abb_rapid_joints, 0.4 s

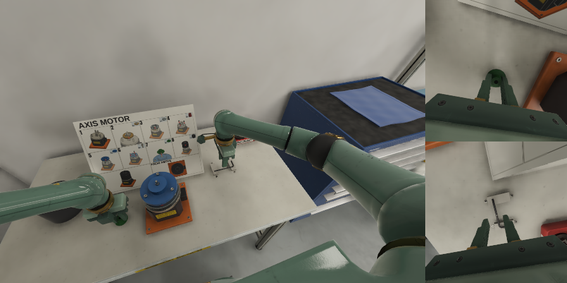R joints 59 30 -69 79 93 -104 -12, 509 -196 76, 1 0 -100, 100 -2 1, 30. L joints 80 39 -118 95 91 -64 79, 424 223 17, 0 -1 -100, -3 -100 1, 21. Torso joints 410. Base. Camera 120 -25 628, 66 -21 -72, -31 -95 0
T_ROB_R: MoveAbsJ [59.2,30.2,-68.7,78.7,92.9,-104.1,-12.1], vmax, fine, tool0;
T_ROB_R: g_MoveTo 30.5;
T_ROB_L: MoveAbsJ [80.5,39.1,-118.1,94.5,91.2,-64.1,79.0], vmax, fine, tool0;
T_ROB_L: g_MoveTo 20.7;
Set_torso [410.2];
Set_base [0.0,0.0,0.0];

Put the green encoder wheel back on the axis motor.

T_ROB_R: MoveAbsJ [68.0,33.5,-69.1,86.1,106.5,-115.5,-1.9], vmax, fine, tool0;
T_ROB_L: g_MoveTo 0.4;
